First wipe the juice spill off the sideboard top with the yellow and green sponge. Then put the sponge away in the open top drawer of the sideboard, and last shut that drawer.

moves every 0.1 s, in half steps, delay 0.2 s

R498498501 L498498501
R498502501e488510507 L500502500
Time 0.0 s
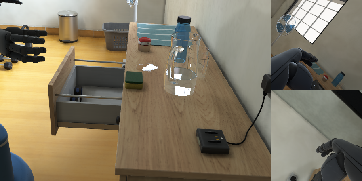C527 R440568451598501520520497402096t517487622i529606624m506607625r482607621e349524424 L362576604588513455453518414096t517513622i529394624m506393625r482393621e237559586

R500512500e463528518 L500514500e499512508
R500524500e452548527 L498526501e498526514
R498536501e455558530 L500538503e499536511
R498546501e460564533 L500548503e502540509
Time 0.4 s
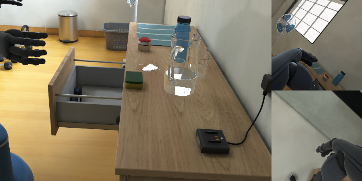C527 R440570450598501520520497402096t517487622i529606623m506607625r482607621e346527425 L362578604588513455453518414096t517513622i529394624m506393625r482393621e237561587

R498550501e467562533 L500550500e502538509
R498544501e475554527 L499544498e500536507
R500536500e479546521 L500538500e499536506
R500536500e482546519 L500536500e499536506
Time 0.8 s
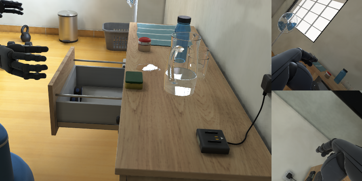C527 R440581451598501520520497402096t517487622i529606623m506607625r482607621e337541433 L362589604588513455453518414096t517513622i529394624m506393625r482393621e237569589

R500536500e483546521 L498536501e499536506
R498536501e483544521 L498536501e499536506
R498536501e484544522 L500538500e500536507
R500534500e484542522 L500534500e500536507
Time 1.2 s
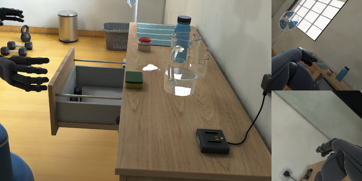C527 R440590451598501520520497402096t517487622i529606623m506607625r482607621e333551437 L362598604588513455453518414096t517513622i529394624m506393625r482393621e237577590

R500536500e484546525 L500536500e500536507
R498536501e482548529 L500536500e499536508
R497530500e479544529 L498528501e498534507
R499516498e479536529 L498516501e495526506
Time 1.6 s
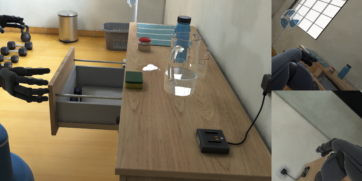C527 R440599451598501520520497402096t517487622i529606623m506607625r482607621e329561442 L362607604588513455453518414096t517513622i529394624m506393625r482393621e237585592

R500504500e484522525 L500504500e498510507
hold
hold
hold
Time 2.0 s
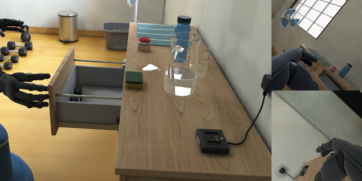C527 R440601451598501520520497402096t517487622i529606623m506607625r482607621e325569449 L362609604588513455453518414096t517513622i529394623m506393625r482393621e236591593

hold
hold
R505498506500496500500
R515498519500490500500
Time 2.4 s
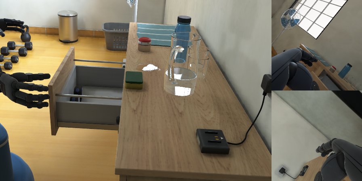C527 R440602451598501520520497402096t517487622i529606623m506607625r482607621e325569449 L362610604588513455453518414096t517513622i529394624m506393625r482393621e236590593

R527500535500484500500e516514498
R539500551497476500500e523520500
R548498566497470500500e532522496
R554498580496464501500e541524491
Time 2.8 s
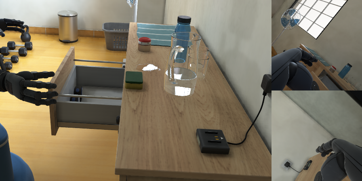C527 R444602457596501530530496405096t517487622i529606623m506607625r482607621e327570448 L362610604588513455453518414096t517513622i529394624m506393625r482393621e236590593

R558498592493456500500e548526491
R559498603491452502500e557526492
R555498611488450504500e562526493
R552498617481448505500e568526493
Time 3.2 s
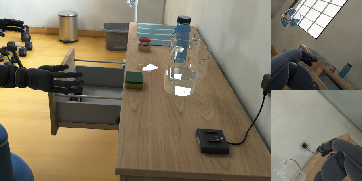C527 R457602477582503557557492418096t517487622i529606623m506607625r482607621e336576447 L362610604588513455453518414096t517513622i529394623m506393625r482393621e236591593

R548500615476448505500e575526496
R543502608472448506500e580522496
R538506599466450506500
R539508586462456506500e587512501
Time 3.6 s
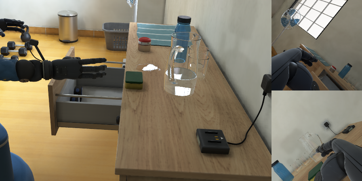C527 R467603504554516583584485448096t517487622i529606623m506607625r482607621e351582446 L362610604588513455453518414096t517513622i529394623m506393625r482393621e236590593

R539508571458460507500e586510507
R541510550456468508500e586504507
R541506534453474508500e583496507
R545502516452482507500e579492508
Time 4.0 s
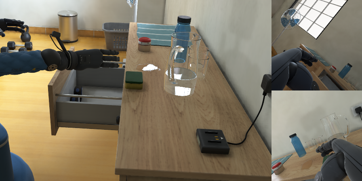C527 R475606522524544587597479484096t517487622i529606623m506607625r482607621e371585446 L362610604588513455453518414096t517513622i529394623m506393625r482393621e236590593

R549496498454488505500e576488507 L497498500
R549490485455494504500e572484508
R550482477457500503500e564480508
R547478469461504502500e557480509
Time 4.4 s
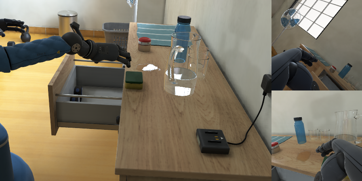C527 R485608524511573568598482503096t517487622i529606623m506607625r482607621e389584448 L362610604588513455453518414096t517513622i529394624m506393625r482393621e236590593

R542474466466506501500e550480507
R536472465471508502500e544480504
R530472467476508501500e536482505
R524474472480508500500e528484504
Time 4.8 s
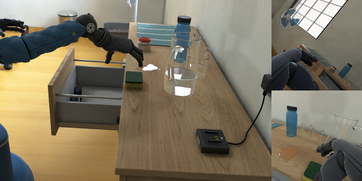C527 R496604516511589544599485505096t517487622i529606623m506607625r482607621e402579449 L362610604588513455453518414096t517513622i529394623m506393625r482393621e236590593

R516478478484508499500e521488504
R509486486490504500500
R504490495
hold
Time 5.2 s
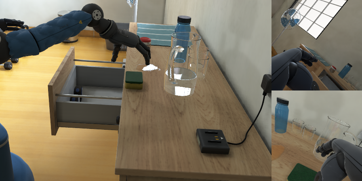C527 R501600510513594532599486501096t517487622i529606623m506607625r482607621e408575450 L362610604588513455453518414096t517513622i529394623m506393625r482393621e236590593

hold
hold
hold
R496496501
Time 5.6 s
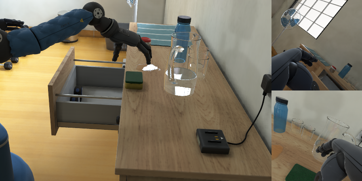C527 R502599509513595530599486501096t517487622i529606623m506607625r482607621e409575450 L362610604588513455453518414096t517513622i529394623m506393625r482393621e236590593

R494494499
R494494499500502500500
hold
hold
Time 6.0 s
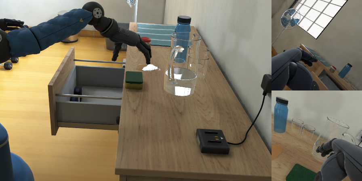C527 R501599509513595530599486501096t517487622i529606623m506607625r482607621e409575450 L362610604588513455453518414096t517513622i529394623m506393625r482393621e236590593

hold
R502516506t500501500i500499500r500497500
R507536510t500508502i500496501m500497500r501494500
R509550515t500501500i500499500m500498500r500498500
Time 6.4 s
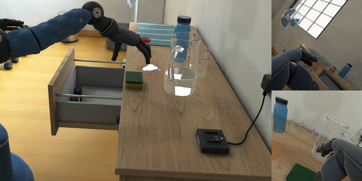C527 R501599510513595530599486500096t517487622i529606624m506607625r482607621e409575450 L362610604588513455453518414096t517513622i529394624m506393625r482393621e236590593

R512558519500502500500t500504501i499495501m500495500r500495500
R509560518t500504501i499494501m500495500r500495500
R508554517t500506501i499494501m500495500
R505544514i500497500m500495500r500497500
